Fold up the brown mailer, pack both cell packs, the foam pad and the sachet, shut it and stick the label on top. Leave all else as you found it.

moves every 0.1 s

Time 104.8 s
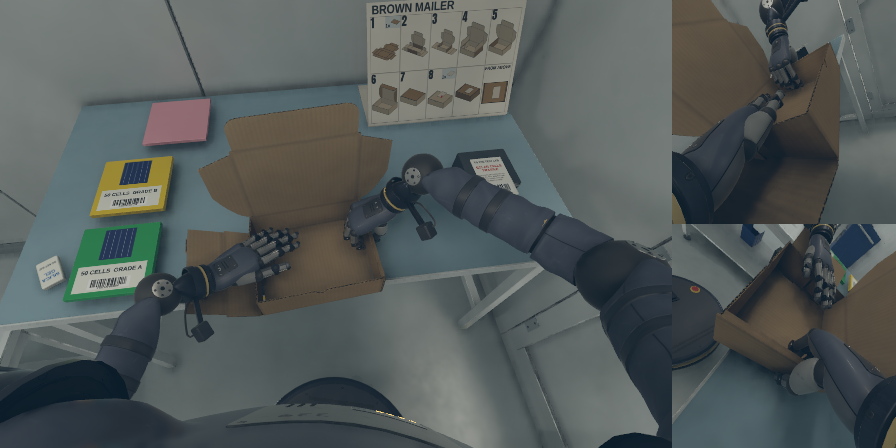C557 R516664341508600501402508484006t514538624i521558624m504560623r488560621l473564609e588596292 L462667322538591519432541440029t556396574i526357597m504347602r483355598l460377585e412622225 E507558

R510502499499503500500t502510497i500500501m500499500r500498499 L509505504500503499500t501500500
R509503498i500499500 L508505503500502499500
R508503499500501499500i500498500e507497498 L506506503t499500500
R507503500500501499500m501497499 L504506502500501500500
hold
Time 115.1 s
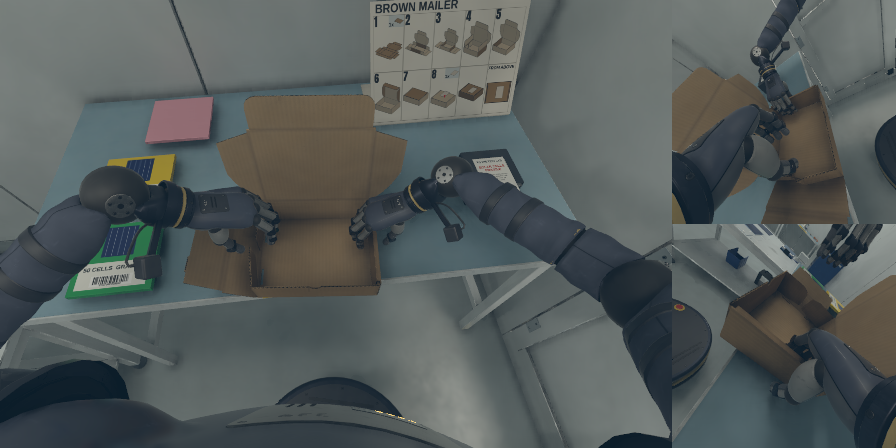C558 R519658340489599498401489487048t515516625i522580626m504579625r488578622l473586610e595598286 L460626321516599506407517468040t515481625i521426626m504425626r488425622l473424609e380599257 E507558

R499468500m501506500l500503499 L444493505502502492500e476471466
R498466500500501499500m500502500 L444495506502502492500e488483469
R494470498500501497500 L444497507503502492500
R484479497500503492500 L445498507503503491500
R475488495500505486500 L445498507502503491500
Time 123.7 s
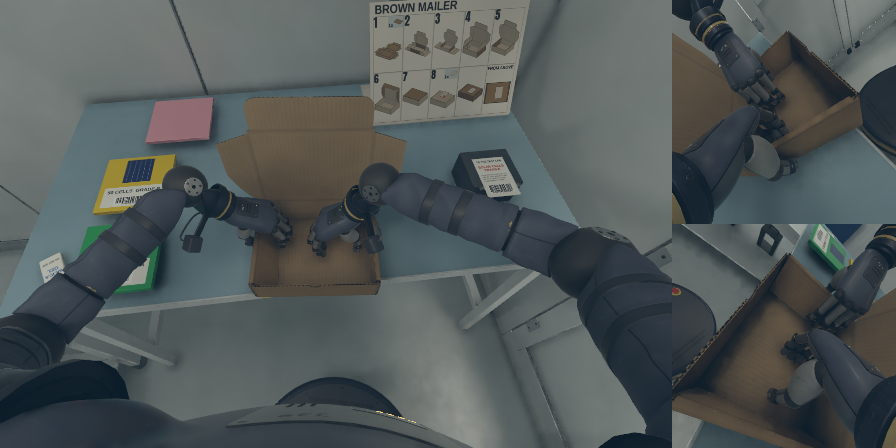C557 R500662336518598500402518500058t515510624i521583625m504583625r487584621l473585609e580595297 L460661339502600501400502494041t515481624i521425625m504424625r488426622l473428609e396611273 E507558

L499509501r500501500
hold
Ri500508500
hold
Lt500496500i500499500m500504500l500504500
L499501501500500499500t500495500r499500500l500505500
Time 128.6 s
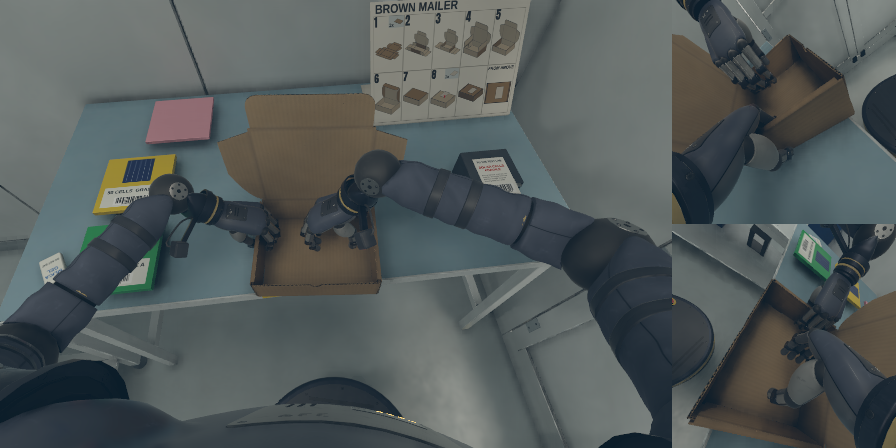C558 R497650333518598499402518507058t515510624i521583625m504583626r487584621l473585609e582592298 L457664339512599501401512494005t515461624i521441624m504441624r487439621l473438609e395611269 E507558

hold
L500503500t500492497
R494493495500503501500t500508500i500492500m500491500r500491500l500491500
R483479486500510504500t500512500i500488500m500488500r500488500l500487500e502498501
R474472479501514505500t500511500i500488500m500489500r500489500l500494500
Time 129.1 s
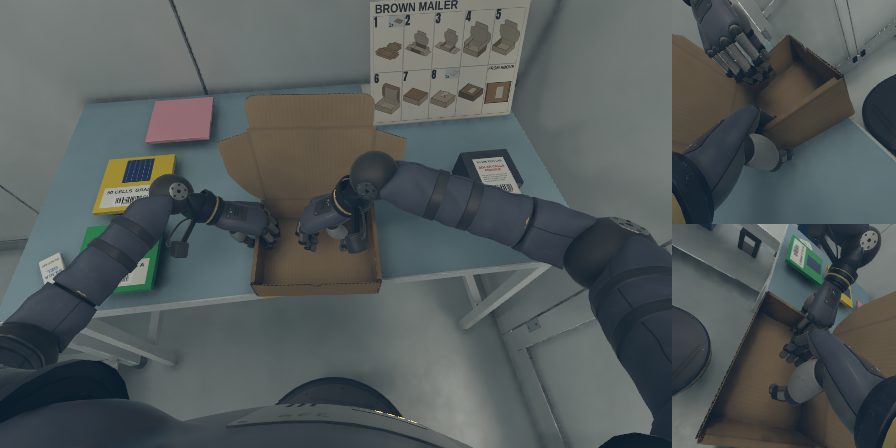C558 R492644328514599497402515516040t515519624i521574625m504574626r487574621l473575609e583591298 L457664339512599501401512494005t515461623i521441624m504441624r487439621l473438609e395611269 E507558

R469473478501514505500t500503500i500495500r500495500l500496500
R463482481500510504500t500503500i500498500
R457493485500505502500i500498500m500498500 Lt499492498i500501500
R453502486t501509498i500494499m500497499
R452505487t500501500i501500500m500500499
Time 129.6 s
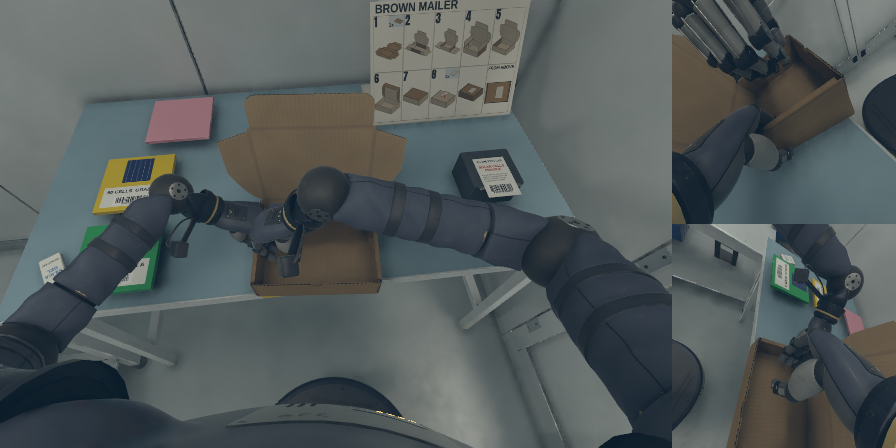C558 R471638319510599496405511528026t516526624i521567625m504568625r487571621l473573609e570594300 L457663339512599501401512494005t515461624i521441625m504441624r487439621l473438609e395611269 E507558

R463504490i500502500m500501500
R482502495
Ri500501500
hold
hold
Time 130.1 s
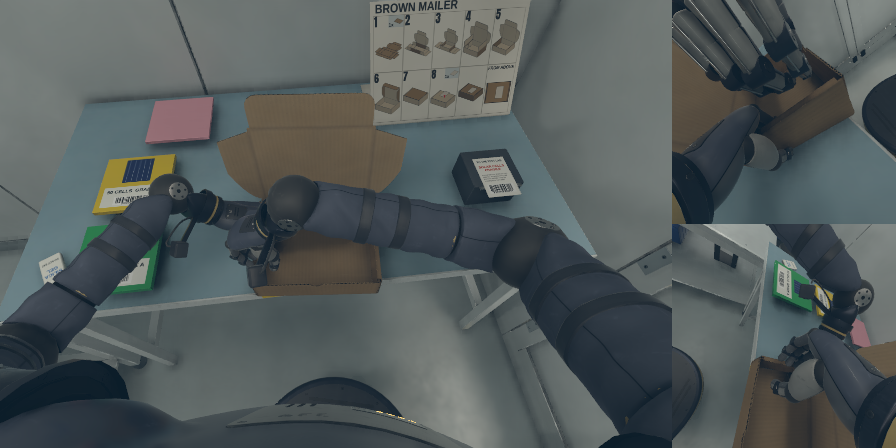C558 R464639317510599497405510528031t515524624i521570625m504570625r487571621l473573609e561596301 L456663339512599501401512494005t515461624i521441625m504441624r487439621l473438609e395611269 E507558

Lt500492497m500504498l501502499
R500502501
R500511505 Ll501501500
R500519508 Lm500505498
R500518506 Ll500501500
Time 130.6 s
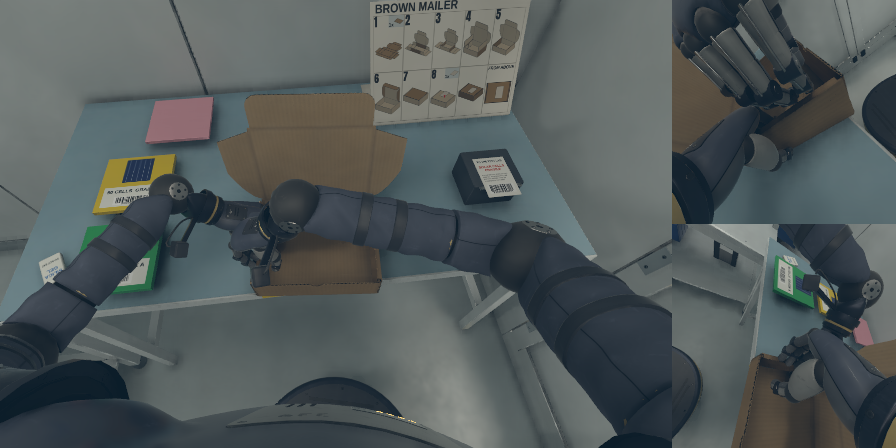C558 R464644319510599496405511528031t515524624i521570625m504570625r487571621l473573609e560597300 L457664339512599501401512494005t515461623i521441625m504441624r487439621l473438609e395611269 E507558

R500512503
R500509501
R501511500m500501500
R502514500
R502517500i500504502m500503501
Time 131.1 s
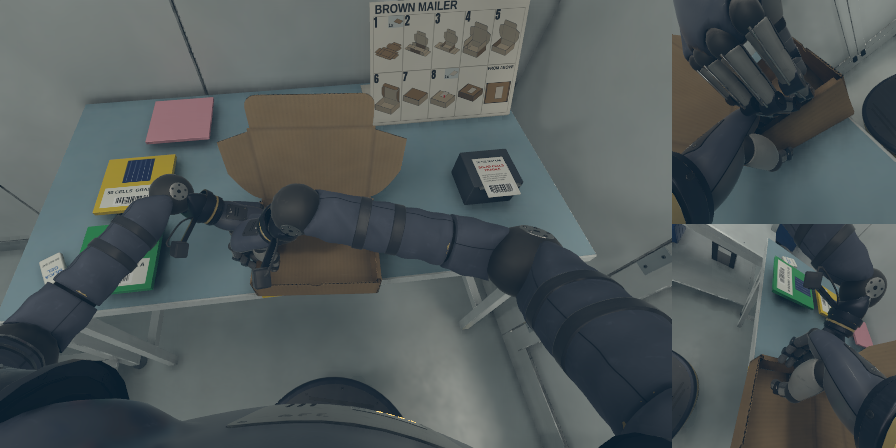C557 R462646320507600498404508528027t515524624i521565623m504566624r487571621l473573609e560598299 L456664339512599501401512494005t515461623i521441625m504441624r487439621l473438609e395611270 E507558

Ri500506503m500505502
R505516500i500508504m500507503
Ri501510504m500508503
Ri501512503m500508503
R505517500i501513503m500509503
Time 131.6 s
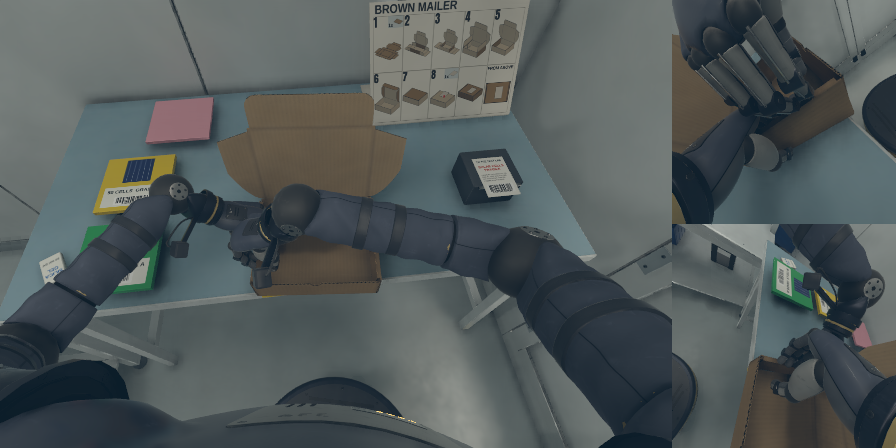C557 R462645320506600498404507528027t515524625i521564624m504567624r487571621l473573609e560599299 L456664340512599501401512494005t515461623i521441625m504441624r487439621l473438609e395611270 E507558

Ri501514503
Ri501514503m500509503
R504516500i501515503m500509503 Lt501490496i500502499
R504507500i501515502 Lt502484494i500506498m501507497
R505498500i501515502m499508503 Lt502483494
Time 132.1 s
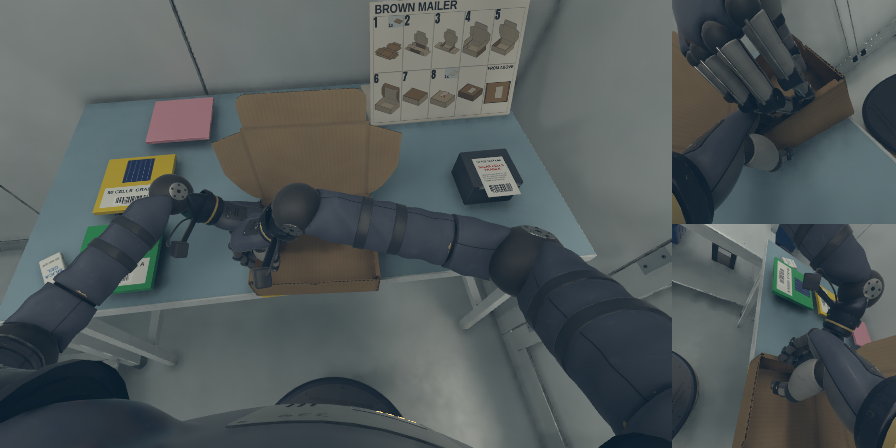C557 R463645319508600497404508528034t515524625i521573626m504572626r487571621l473573609e560598299 L456664339512599501401512494005t515461623i521441624m504441624r487439621l473438609e395611270 E507558

R505489502i501513501m499506502
R508480503i500498500e506487508 Lm500508496
R522479505i499491499m500497499
R536482507i499490499m500494498 L500502501r501501500l500502499
R544484509m500494498 L499502507500498500500
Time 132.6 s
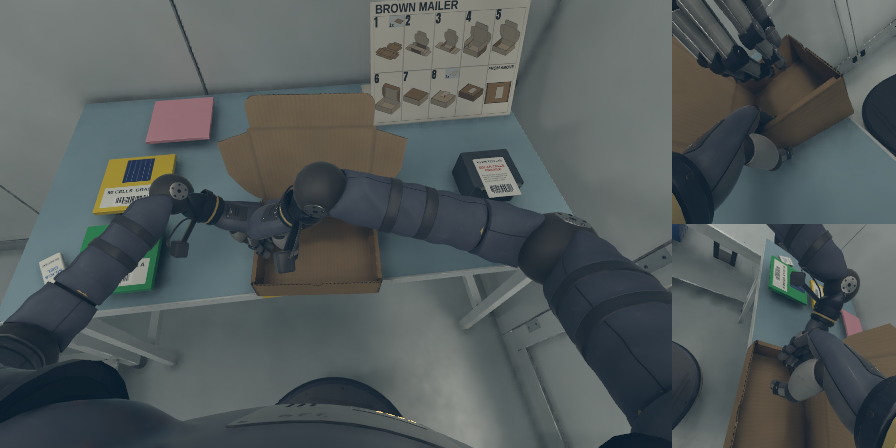C558 R472637321510599497405510528035t515523625i521572626m504573626r487571621l473573609e569594301 L457664339512599501401512494004t515460623i521441625m504441624r487438621l473438609e396611270 E507558

R546485510 L498502514500497500500
R546486510 L497502518500496500500
R542487509 L497501518500496500500
R526491506 L497501518500496500500
R509497502 L497501517500496500500
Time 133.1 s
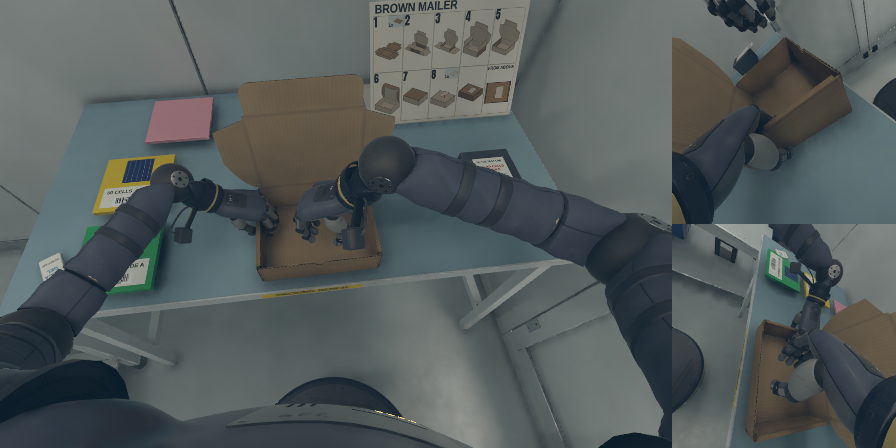C558 R493630325509600497404510528032t515523625i521570626m504570625r487571621l473573609e587589298 L455664348512599501402513488004t515460623i522440625m504441624r488439621l473439609e398611274 E507558

L497501511500497500500
hold
hold
hold
R502499503496506502500 L500500500t500489496i499506498m501507497l500500501
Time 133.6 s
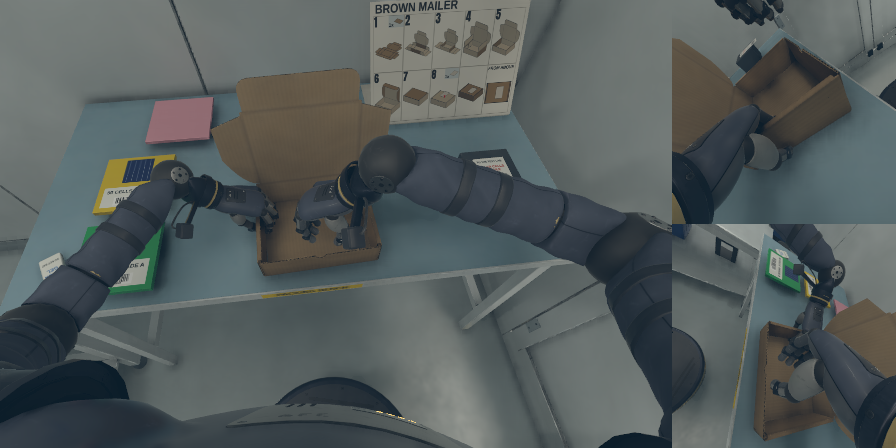C558 R493630325509599496405510529032t515523625i521570626m504570625r487571621l473573609e587589298 L455664350512599502402512486004t515460623i521440625m504441624r488439621l473439609e399611276 E507558

R503498506493512504500 L500499500t500496499i500502499m500502499l500500501
R503498507491515505500 L500497500t500501500i500499500m500499500r500499500l500499500
R503497507491516505500 L501494500t500502500i500498500m500498500r500497500l500498499
R503497507491516504500 L501482500t500503500i500497500m500497500r500496500l500496499
R503497506491516504500 L500469500t500503500i500496500m500496500r500495500l500495500
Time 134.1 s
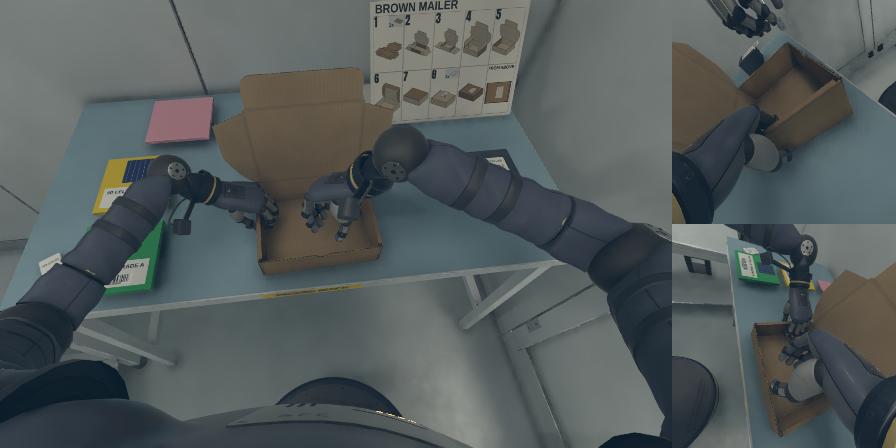C558 R494628328498598479415509553032t515523625i521570626m504570625r487571621l473573609e589591295 L455658350512599502402512486011t515463624i521437625m504437624r488436621l473435609e398610276 E507558

R503497506491515504500 L500458500t500515500i500488500m500488500r500489500l500489501
R503497506492515505500 L501454500499499500500t500522501i500482501m500482501r500488501l500483501
R504497506492516505500 L502463500496495499500i500487500m500487501r500488501
R504498506491516505500 L502477500493490497500
R504497507491515504500e504501497 L503488500491487495500t500504500m500498500
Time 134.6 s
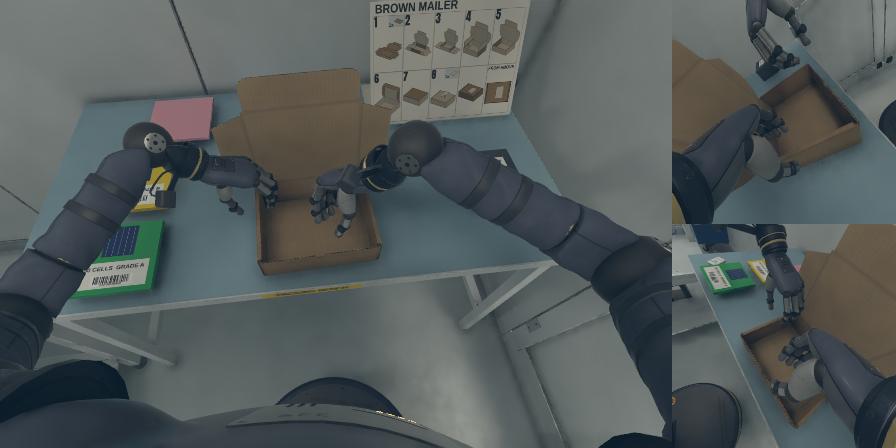C558 R496626331481592466433513573032t515523625i521570626m504570625r487571621l473573609e590593292 L455640350515599497404514475050t515485625i521420625m504420625r488420622l473418610e393606278 E507558

R503497507491515504500e504501497 L503493499490486495500
R503497506491516504500 L503495500490485495500r499499500
R503498505491516505500 L503495500490485495500
R504498506492515505500 L504495499490485495500
R504498506492515505500 L504495500490485495500
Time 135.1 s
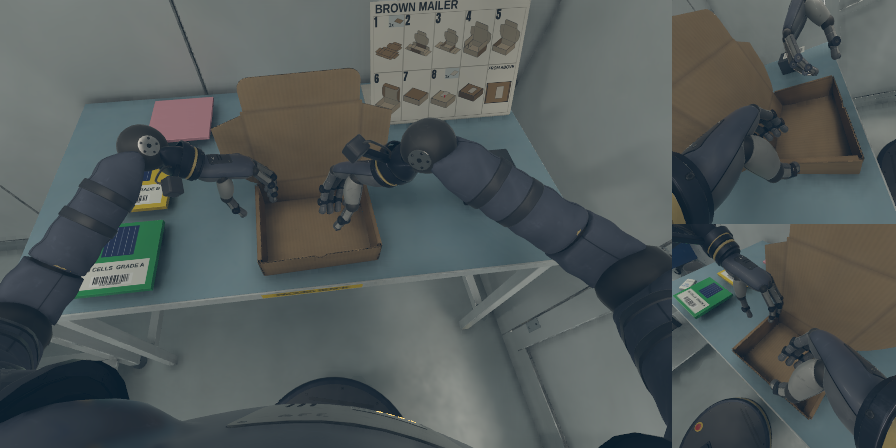C558 R497624334463584460454521586032t515523625i521570626m504570625r487571621l473573609e592595290 L458637349527595484416515447051t515486625i521420625m504419625r487419622l473418610e393607275 E507558

R504498506491516504500 L503495500490486495500
R503498506491516504500 L503495499490486495500
R503497506491515505500 L503495499490485495500
R503497504491515505500 L503495499490485495500
R504497504492515504500 L503495499490485495500
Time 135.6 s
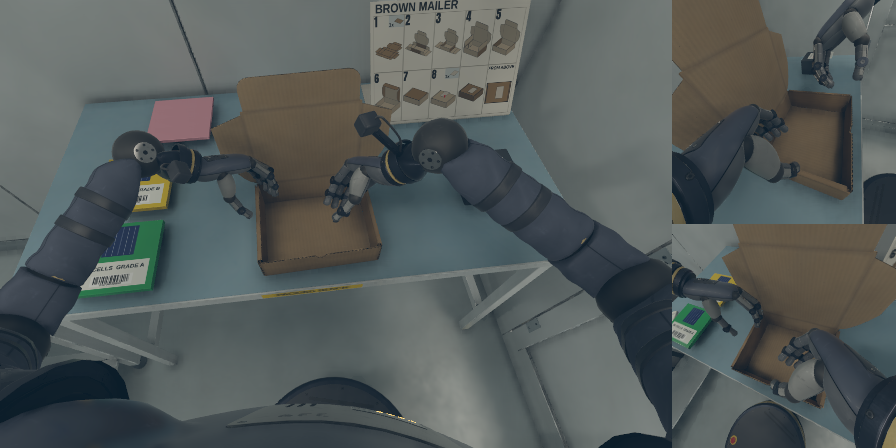C558 R498623337445573460478534592032t515523625i521570626m504570625r487571621l473573609e593598287 L460634349541588476435510425051t515486625i521420625m504419625r487419622l473418610e393609272 E507558

R503498504492515504500 L503495499490485495500
R503498505491516505500 L503496499489486495500
R503498505491516505500 L503495499490486495500
R504498505491516504500 L503495499490485495500
R504498504491515504500 L503495498490485495500
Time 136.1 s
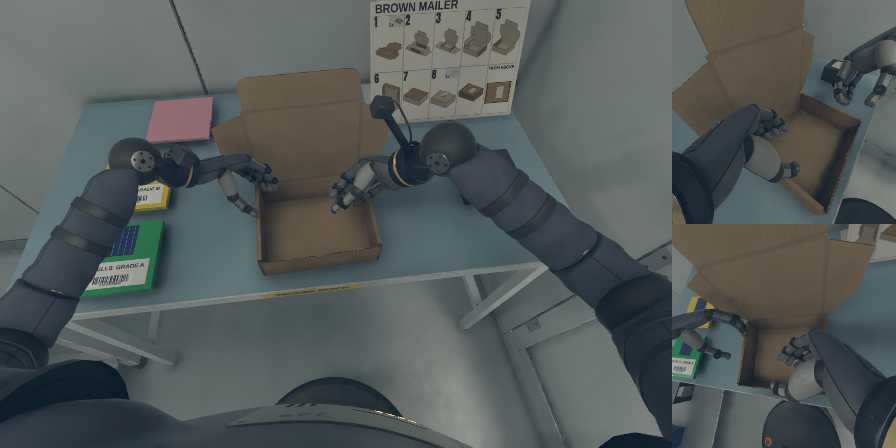C558 R499621340428562467501548588032t515523625i521570626m504570625r487571621l473573609e594601284 L462631348556579474459499409051t515486625i521420625m504419625r487419622l473418610e393610268 E507558

R503497504491515505500 L503495498490485496500
R503498504491515505500 L503495498490486496500
R502498504491516504500e500503496 L503495499490486495500
R502497504492516504500e500502497 L503495499490485495500
R502498504492515505500 L503496498490485495500
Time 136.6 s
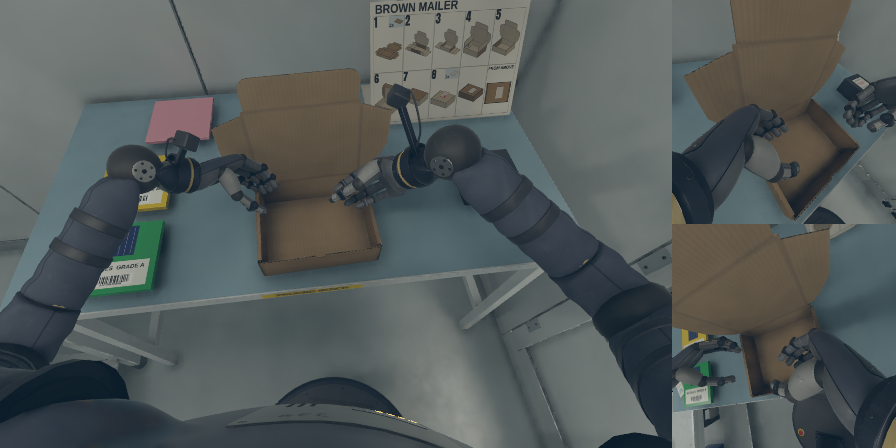C558 R500620343416551481520562576032t515523625i521570626m504570625r487571621l473573609e594603282 L464628347569568477484484403051t515486625i521420625m504419625r487419622l473418610e394612264 E507558

R503498504491515505500 L503495498490485495500
R503497504491515505500 L503495498489485495500
R503497504491516504500 L504495498489486495500
R502498504491516504500 L504495498490486495500
R502497504491515505500 L503496498490485495500
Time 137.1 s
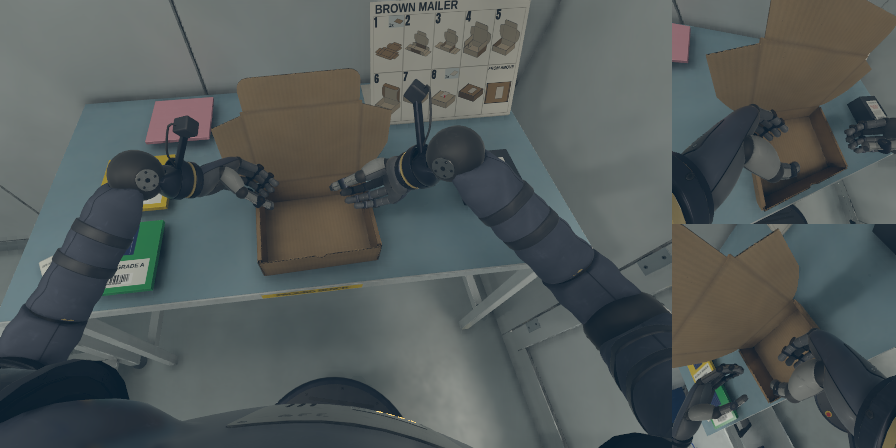C558 R501618346409542499534575557032t515523625i521570626m504570625r487571621l473573609e592606280 L467625347580558486508466406051t515486625i521420625m504419625r487419622l473418610e397614261 E507558

R501497503491515505500 L504496497490485495500
R502498503492514504500 L504495497490486495500
R501499502495509502500 L504495498490486495500
L504495497490485496500
L504495497490485496500
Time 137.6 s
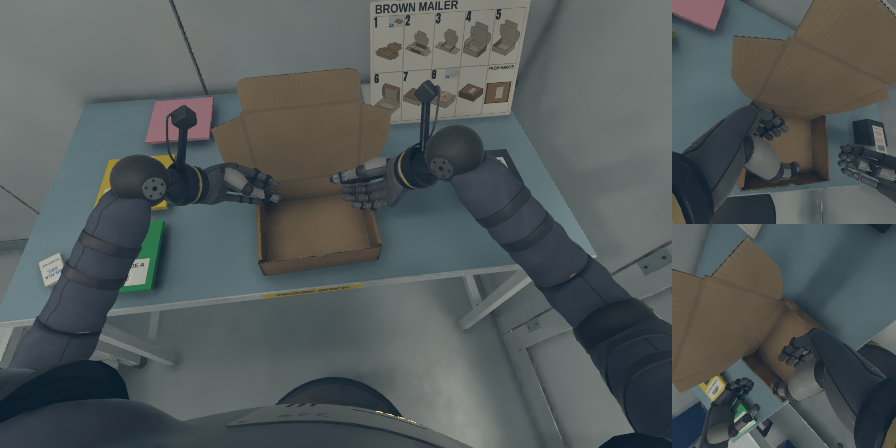C558 R501617347408538510538582543032t515523625i521570626m504570625r487571621l473573609e589608279 L469622346587549499528448419051t515486625i521420625m504419625r487419622l473418610e401618259 E507558

L504495497490485495500l499499500
L504495498489486495500
L504495497489486495500
L504495498490486495500
L504495497490485495500
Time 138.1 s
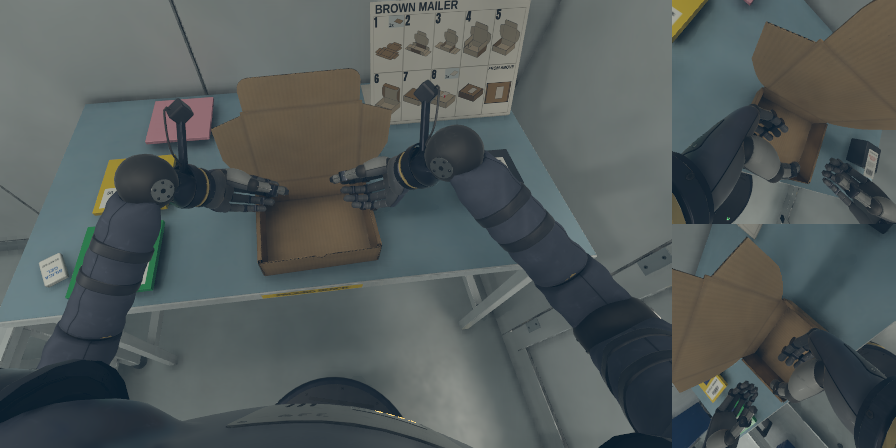C558 R501617347408538510538582543032t515523625i521570626m504570625r487571621l473573609e589608279 L471620345590542514542431441051t515486625i521420625m504419625r487419622l472417610e408622258 E507558

L505494497490485495500
L505494497490485495500
L505495498490486496500
L505495498491487496500
L504497498494492497500
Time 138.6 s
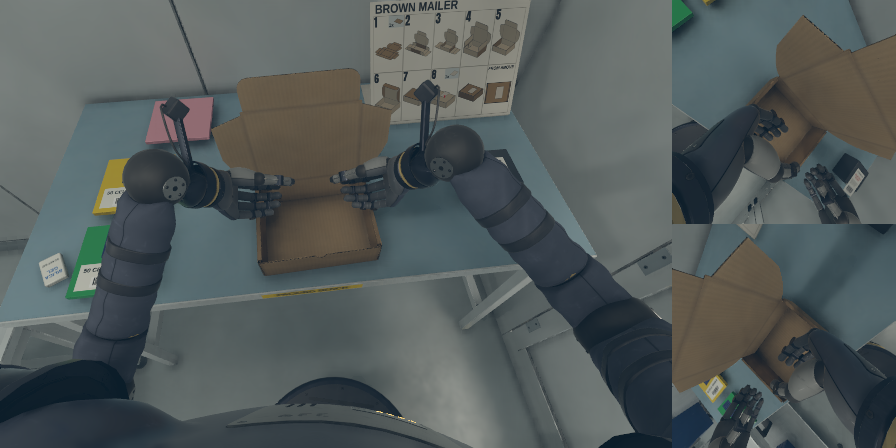C558 R501617347408538510538582543032t515523625i521570626m504570625r487571621l473573609e589608279 L473617345587538530547420464051t515486625i521420625m504419625r487419622l472417610e417625260 E507558

hold
hold
L499500500500500500500
Li500499500
Lt516493500i500489500m500496501r500499500
